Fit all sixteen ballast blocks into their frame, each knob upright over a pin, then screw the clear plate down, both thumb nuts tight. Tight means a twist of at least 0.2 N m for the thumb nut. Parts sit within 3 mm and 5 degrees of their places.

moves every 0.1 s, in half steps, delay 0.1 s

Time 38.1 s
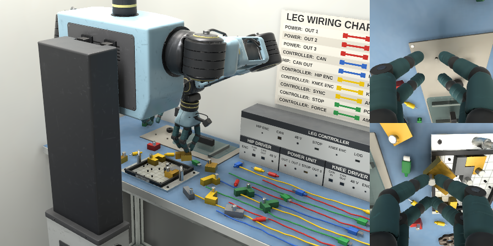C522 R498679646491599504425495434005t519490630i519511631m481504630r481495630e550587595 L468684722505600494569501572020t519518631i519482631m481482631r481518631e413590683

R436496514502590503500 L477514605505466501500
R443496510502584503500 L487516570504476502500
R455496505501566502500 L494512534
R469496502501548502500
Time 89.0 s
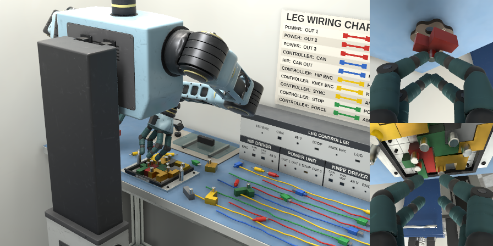C522 R477678626460588474555500416019t518482631i519518631m481518631r481483631e547618581 L440675680450586491517500401005t518511630i519490630m481495630r481505630e402589681

R614494414502610492500 L620498396500424496500
R618498412500614493500 L617498394500424496500e568524507
R619500413498614492500 L614500393500424496500
R618508416496612493500 L613498391500424496500
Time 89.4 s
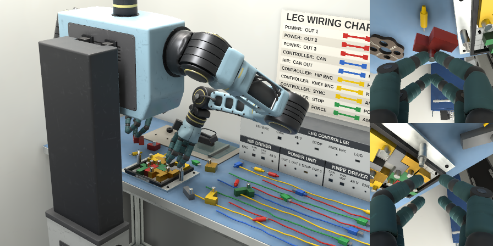C522 R501678610459591509479501402019t518482631i519518631m481518631r481482631e567616548 L464675658462587468564500423005t519511630i519490630m481495630r481505630e414594682

R618522421496610493500 L613498391500424496500
R604534431496594493500 L608500392500426496500
R578538446495570496500 L600502394501430497500
R547532466495544496500 L581506412501442497500
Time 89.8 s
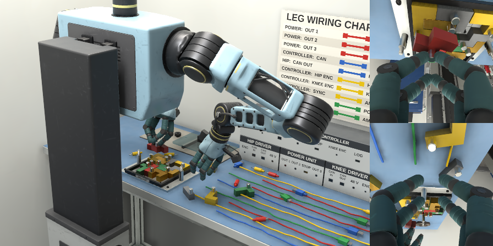C522 R519683599472592526432500427019t518482631i519518631m481518631r481482631e570609523 L483675638480588457590499457005t519511630i519490630m481495630r481505630e424599681

R521518484 L555512439501460497500
R506506494 L531514466500476496500
hold
hold
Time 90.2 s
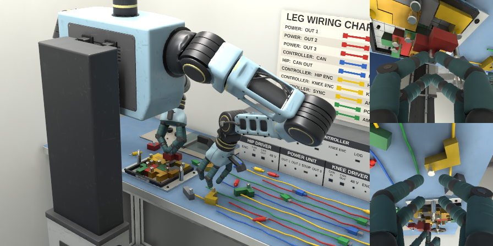C522 R521685598474593527428500431019t518482631i519518631m481518631r481482631e569608520 L489678632487588454595498470005t519511630i519490630m481495630r481505630e427603679

hold
L499498498
hold
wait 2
R497500502 L497500499
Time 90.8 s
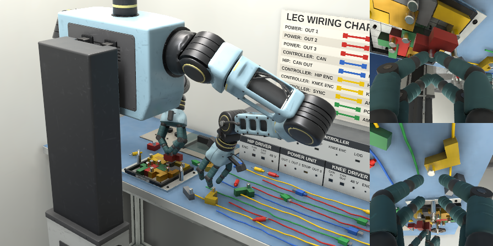C522 R520685598474593527428500431019t518482631i519518631m481518631r481482631e569608520 L489678632488588454595498470005t519511630i519490630m481495630r481505630e427603679

L496500500
R496500500
hold
hold
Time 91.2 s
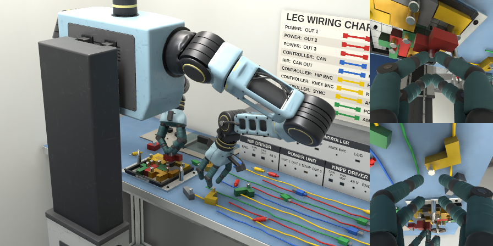C522 R520685598474593527428500431019t518482631i519518631m481518631r481482631e569608520 L489678632488588454595498470005t519511630i519490630m481495630r481505630e427603679

hold
R499510498m500498500r500501500 L500500500502504503500
R501520497503502501500t500504499i500494498m500493498r500506498 L501504502502506508500
R501524497t501500500i500500501m500499500r500501500 L503510501i501532479
R499520498t500504499i500493498m500493498r500507498 L502516499502502503500
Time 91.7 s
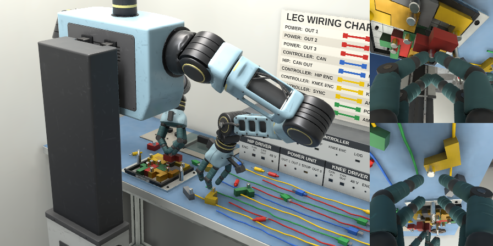C522 R520687598474593527427500431015t518484630i519516630m481515631r481485630e568609520 L489678633484588455595501468005t519511630i519490630m481495630r481505630e430603679

R497512499500500500500t500499501i500502501m500501501r500498501 L499516498
Rt500503500i500495499m500495499r500504499 L497512499
Rt500499501i500502501m500503501r500497501
L497502499
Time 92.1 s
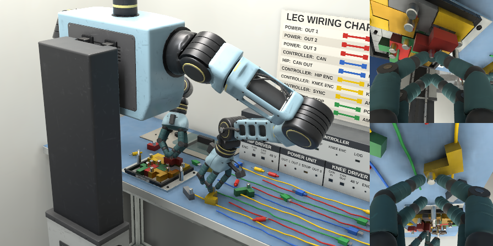C522 R520689598474593528427500431011t519485631i519513630m481512630r481487630e568610521 L489681633483588456595502468005t519511630i519490630m481495630r481505630e431604678

Rm500504501
hold
hold
R499500498500498500500t500505500i500496500m500495500r500504500
L497500499
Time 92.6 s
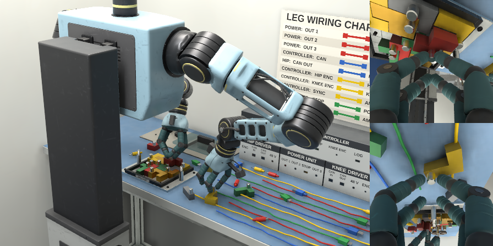C522 R520689598474593528427500431014t519484631i519515631m481516631r481484631e568610521 L489682633483588456595502468005t519511630i519490630m481495630r481505630e430604678

Rt500506500i500495500m500495500r500504500 L497504499
Rt500500499i500498500m500495500r500504500 L497508499
Rt500500499i500501500m500495500r500504500
Rm500495500r500504500 L497502499500502500500
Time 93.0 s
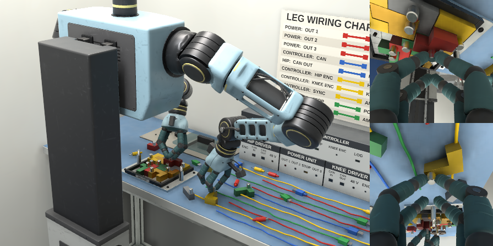C522 R520689598474593527428500431010t519487631i519513631m481509631r481490631e568610521 L489683633483588455595502468005t519511630i519490630m481495630r481505630e431605678

Rm500495500r500504500
Rm500497500r500504500 L499498498500500500500
Rt500504499i500495498m500494497r500505498 L499498498t499480490i501532479
Rt500512495i500482492m500482490r500517491 L499500498i501532479
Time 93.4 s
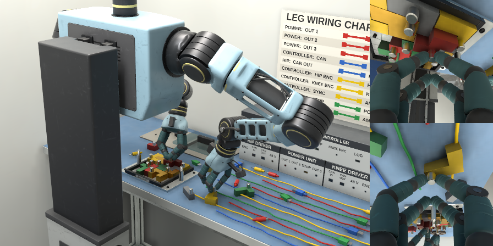C522 R520689598474593527428500431010t519487631i519513631m481506632r481492631e568610521 L489683633483588455594502467005t519511630i519490630m481495630r481505630e431605678

Rt500520490i500471483m500471480r500528482 L499506498i501532479
Rt500516492i500476487m500476484r500523485 L499514498i501532479
Rt500509496i500485493m500485491r500514492 L499516498499500498500i501532479
Ri500486494m500486492r500513493 L499514498
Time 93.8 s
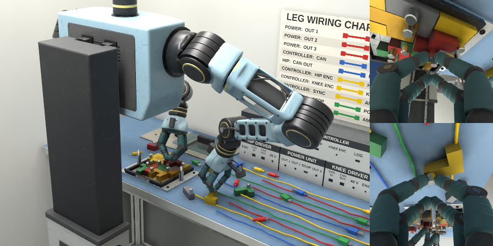C522 R520690598474593527428500431005t519489630i519511630m481504630r481494630e568610521 L489685633483588455595502468005t518511630i519490630m481495630r481505630e431606677

L499510498
Rr500514493 L497508499
hold
hold
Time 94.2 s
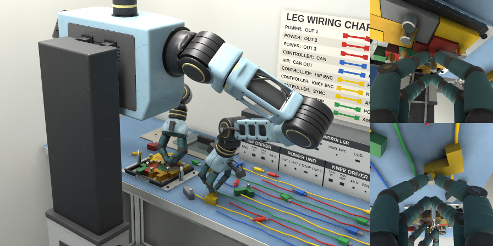C522 R520690598474593527428500431006t519489630i519511630m481504630r481493630e568610521 L489687633483588455595501468005t518511630i519490630m481495630r481505630e431607677

hold
L499500498500498500500t500485493i501525485m500523486r500478486
Lt500495498i500509496m500508496r500492496
R499498498 Lt500501500i500499500m500499500r500501500
R499496498 L497498499500502500500t500503500i500497500m500497500r500503500
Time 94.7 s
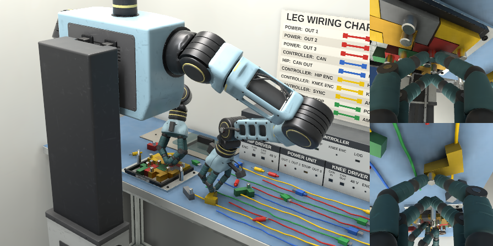C522 R520690598474593527428500431006t519489630i519511630m481504630r481493630e568610521 L489687633484588455595501468007t518512630i519489631m481494630r481506630e431607677

R499490498 Lt500505500i500495500m500495500r500505500
R497486499 L499496498t500506500i500494500m500490500r500509500
R496478500 L499488498r500509501
R490468503499496498500 L498478501502496499500t500501500
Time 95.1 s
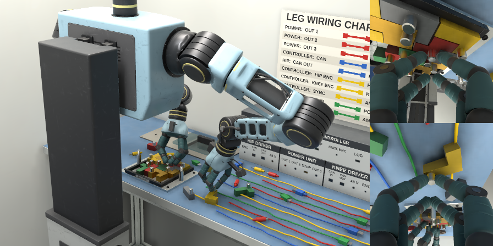C522 R520688598474593527428500431006t519489630i519512631m481504630r481493630e569609520 L489686633483588455595501467019t518518630i519483631m481486630r481514630e431607677

R472450511497482499500 L494472513504482500500m500496501e477478513
R447436521497466499500i500483492m500484491r500516492 L489474525508462498500e456472516
R419442535495446499500t500511495i500479490m500481489r500519490 L483482547513434499500
R399460544494432497500t500514493i500476487m500478486r500522487 L478492566518408499500r500501500
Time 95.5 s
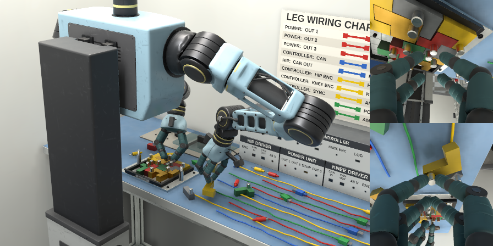C522 R513678601470593521441499419006t519489630i519512631m481504630r481493630e570611527 L488682637493590457599502488020t518518630i519482631m481482631r481517631e424602679

R386480550493422495500t500516492i500474485m500475484r500525485e477546652 L477500580522392501500t500500501
R383490549494420494500t500518491i500471482m500472481r500527482e461538661 L476502587524384505500
R385496548496418493500t500519489i500468479m500470478r500530479 L477502589522382510500
R386496547497420495500 L478502591520380514500
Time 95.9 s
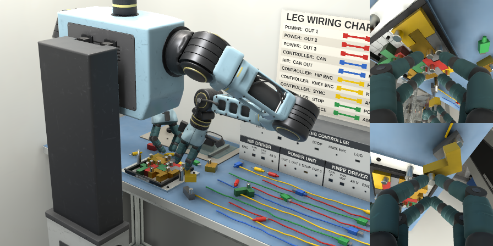C522 R495676609467594504481497402005t519490630i519511630m481504630r481494630e563618555 L485682651514595471588501547020t518518631i519482631m481482631r481518631e408598680

R386496547499420494500t500519490i500469480 L478502594517380518500
R391498547499422494500 L477502596515380522500
R401500541499428494500 L475506597510384522500
R416502534501440495500 L477512592506392522500e511500503
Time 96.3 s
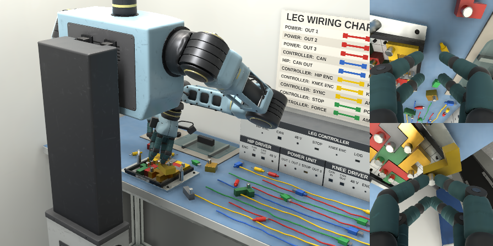C522 R473677619475596484535494407004t519490629i519511630m481504630r481494630e547619580 L481683671516599495524501597020t518518631i519482631m481482631r481518631e403597679

R443506521502458496500 L481516571504414519500
R469510511502478499500 L487516546503442512500
R489508502 L492512523502468508500
R496504498503498501500
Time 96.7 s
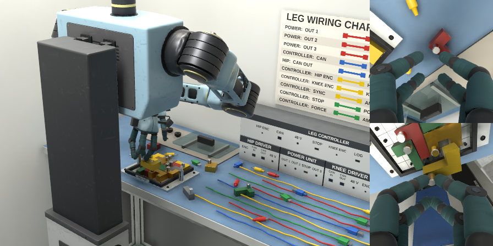C522 R465678622480596480552493415005t519490629i519511630m481504630r481494630e538618588 L478686682508600501482500598020t518518631i519482631m481482631r481518631e405598679

hold
hold
hold
hold
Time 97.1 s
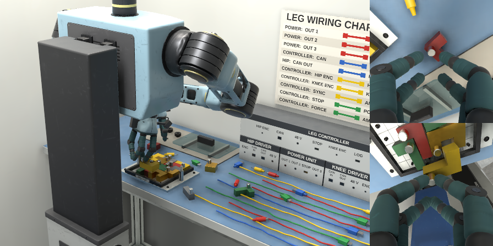C522 R465679622480596481553494415005t519490629i519511630m481504630r481494630e538618588 L478686682507600502480500598020t518518631i519482631m481482631r481518631e405598679

Rt500518491i500468479
R502496496 L502498496
hold
R502498496 L502498496
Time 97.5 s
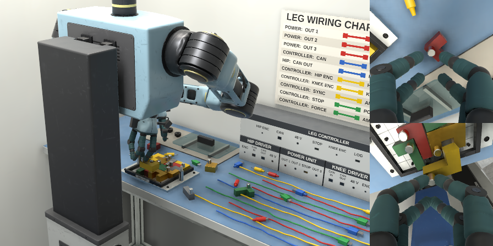C522 R465678622479596481553494415005t519490629i519511630m481504630r481494630e538618587 L478686682507600502481500598020t518518631i519482631m481482631r481518631e406598679

hold
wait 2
R499500498494502494500 L498508497t500499500m500501500
R498504501491504492500 L498518497498500501500t500496499i500505499m500506498r500495499
R498512501491504492500 L499522498t500498500i500502500m500502500r500498500
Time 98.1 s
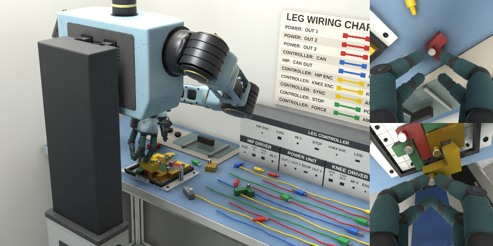C522 R465679622481596479552492415005t519490629i519511630m481504630r481494630e536618588 L478687682507600502481500598019t518517631i519482631m481483631r481518631e406599679

R497518499 L499520498t500496499i500505499m500505499r500495499
R501518497 Lt500501500i500500501m500499501r500500501
R501512497
Lr500502501
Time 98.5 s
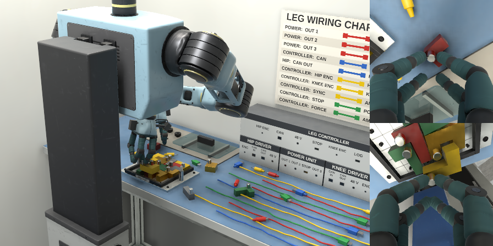C522 R465682623483596476550488415005t519490629i519511630m481504630r481494630e534619589 L478691682507600501481500598015t518516631i519485631m481485631r481515631e407600679

Li500499500
Lm500499500
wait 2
R500500496503500498500 L502500499t500495500i500505500m500506500r500495500
L502502499502502499500
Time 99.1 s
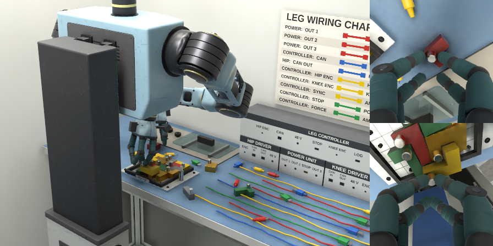C522 R465683623483596477550488414005t519490629i519511630m481504630r481494630e534619589 L478691682507600501481500598015t518515631i519485631m481485631r481515631e407600679

R500504496 Lt500495500i500505500r500494500
R498508497 Lt501500500i500501500m500506500r500494500
R499508498t500517492i500467478 Lm500506500r500494500
Lm500506500r500494500
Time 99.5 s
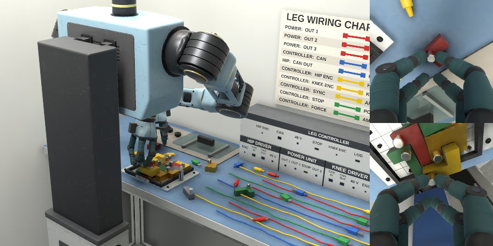C522 R465684622484596478550489414005t519490629i519511630m481504630r481494630e534619589 L478691682507600502481500598010t519513631i519487632m481491631r481509631e407600679

Lt500495499i500509497m500507497r500493497
Lt500486494i500522490m500518489r500482489
Lt500479489i500532481m500528480r500471480
R500498496502498499500 Lt500478488i500533478m500530478r500470478
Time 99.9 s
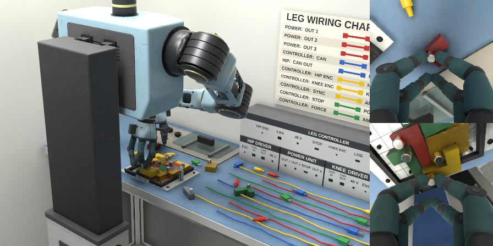C522 R465684622484596478550489414005t519490630i519511630m481504630r481494630e534619589 L478691682507600501481500598007t519511630i519488631m481495631r481506631e407600679

R502502496503498501500 Lt499484492i500526485m500522485r500478485
R502504496504500500500 Lt499491496i500518491m500513492r500486492
R502504496 Lt500492497i500516493m500512493r500488493
R502502496503500501500
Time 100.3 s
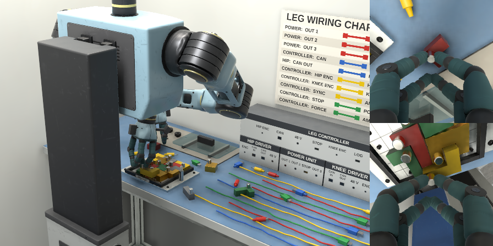C522 R465685622484596479551490414005t519490630i519511630m481504630r481494630e534620588 L478691682507600501481500598006t518511630i519489631m481495630r481505630e407600679

R501500497 Lt500490496
R501498497
hold
hold
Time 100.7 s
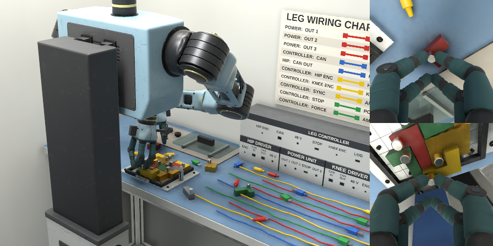C522 R465685622483596480551491414005t519490630i519511630m481504630r481494630e535620588 L478691682507600501481500598006t519511630i519489631m481495630r481506630e407600679

R502498499499500498500
hold
R502504499
R501508497
R501508497
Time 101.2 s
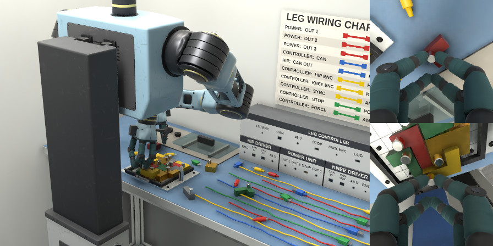C522 R465686622484596479551490414005t519490630i519511630m481504630r481494630e534620588 L478691682507600501481500598006t519511630i519489631m481495630r481506630e407600679

hold
hold
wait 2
R499498498502500499500
R499500498
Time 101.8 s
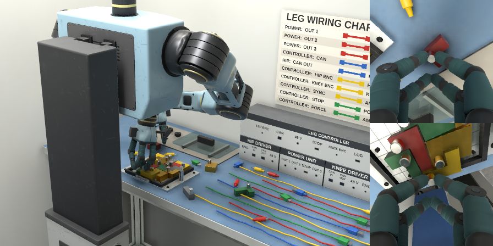C522 R465687622484597479551490414005t519490630i519511630m481504630r481494630e534620588 L478691682507600501481500598006t519511630i519489631m481495630r481506630e407600679

R499502498
R501506497
R501506497
R501504497
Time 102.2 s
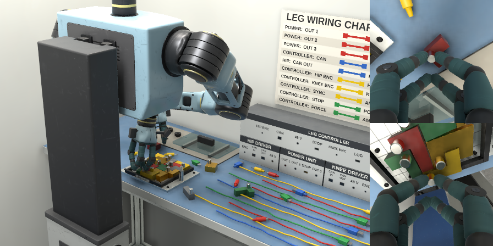C522 R465688622484597480551491414005t519490630i519511630m481504630r481494630e534620588 L478691682507600501481500598006t519511630i519489631m481495630r481506630e407600679

hold
hold
hold
Rt500509497i500482491m500484491r500516492
R501500497501498502500t500501500i500499500m500501500r500501500 L501498497
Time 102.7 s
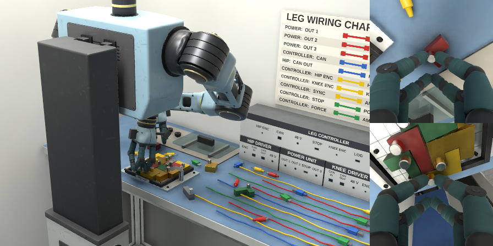C522 R465688622484597480551491414006t519489630i519511630m481504630r481493630e534620588 L478691682507600501481500598006t519511630i519489631m481495630r481506630e407600679

Rt500498500i500502500m500502500r500498500 L501496497
R501498497500500500500t500496500i500504500m500504500r500496500 L501492497
Rt500493500i500506500m500510500r500491500 L500480493500506500500
R501496497t500491500m500510500 L499466487500516500500
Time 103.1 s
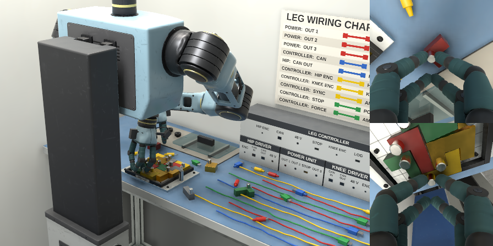C522 R465688622484597480551491415013t519486630i519515631m481509631r481489630e534620588 L478690682507600501482500598007t519511630i519489631m481495630r481506630e407600679

R499488498t500492501i500503500m500509500r500493500 L497446474500540500500
R502476496 L496426461500564500500t500489495i501518491m500515492r500485492
R512458493502492499500t500502501 L493422448500586500500t500487494i501521489m500518490r500482490
R530448485502478499500 L490430443500596500500t500485493i501524487m500521488r500479488
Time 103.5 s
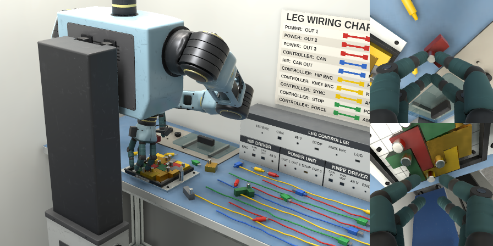C522 R466683622485597480553491416022t519480631i519518631m481518631r481483631e535619588 L477677675508600499524499597006t519511630i519489631m481495630r481505630e403595680

R566456474503452498500 L489454441501602502500t500483492i501527484m500524485r500476485e490478503
R601472463504428500500 L487476441501604502500t500481490i501530481m500526482r500474482e498484504
R630488458504410500500 L485490442500604500500t500479489i501533479m500529480r500471480e499488503
R648496452504398500500 L482496444500604500500
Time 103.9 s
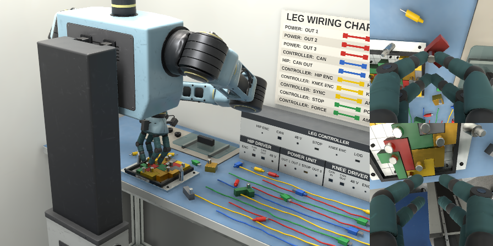C522 R485678616494598479584494447020t519482631i519518631m481518631r481482631e548613585 L475673665506600495577499563005t519510630i519489631m481495630r481505630e401592680

R655500453505392501500 L481498446500604500500
R658502453505390501500 L478498450500604500500
R659500455504392502500 L478498453500604500500
R660500457504392502500 L478498453500602500500
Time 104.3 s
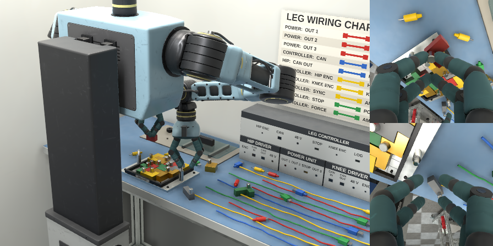C522 R513678608505598484599496511020t519482631i519518631m481518631r481482631e565602573 L470673657502600493600498503005t519510630i519489631m481495630r481505630e401591680

R660502461502392503500 L479498455500602500500e509494504
R659506464501392506500 L479498459500602500500e512492505
R651518469501396506500 L479498464500604500500
R638532471500404504500 L480498465500604500500
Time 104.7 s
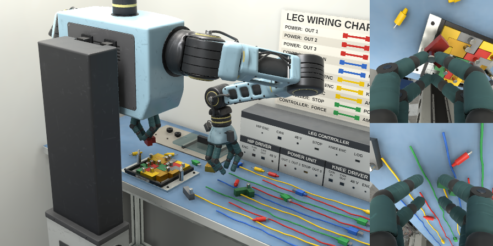C522 R541681602510599491572499569020t519482631i519518631m481518631r481482631e576591555 L467673650497600494582499442005t519510630i519489631m481495630r481505630e402590680

R605536479499424503500 L481498467497604499500
R572532484498448501500 L484500468497602499500
R537520492500472500500 L485512474500596500500
L489524476500586500500e527504507
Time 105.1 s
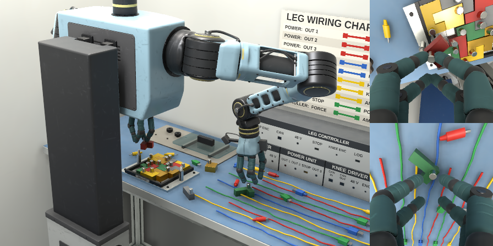C522 R553686600511599494549500587020t519482631i519518631m481518631r481482631e578589547 L464674645494600495539498408005t519510630i519489631m481495630r481505630e405590681

L492532482500562500500e531506505
L495530487500540500500
L496518493
L498508497
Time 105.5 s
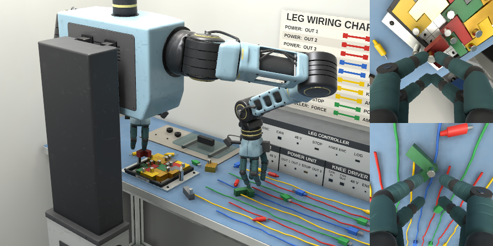C522 R554686600511599494548500588020t519482631i519518631m481518631r481482631e578589547 L463679643493600497509498400005t519510630i519489631m481495630r481505630e409592682

hold
hold
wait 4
R497500499 L497498499
hold
